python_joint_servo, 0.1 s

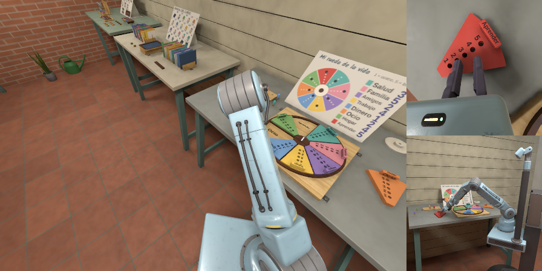R joints -34 48 -42 100 105 32 75, 721 82 898, 70 12 -70, 17 -98 0, 21. Torso joints 464. Base. Camera 16 197 1448, 64 11 -76, 16 -99 0
arm.servo_j([-0.593, 0.842, -0.737, 1.746, 1.825, 0.557, 1.304])
arm.gripper.move(0.021)
torso.move(0.464)
base.move(0.000, 0.000, 0.000)

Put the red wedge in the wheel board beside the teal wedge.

arm.servo_j([-0.540, 0.836, -0.727, 1.645, 1.463, 0.621, 1.536])
arm.gripper.move(0.023)
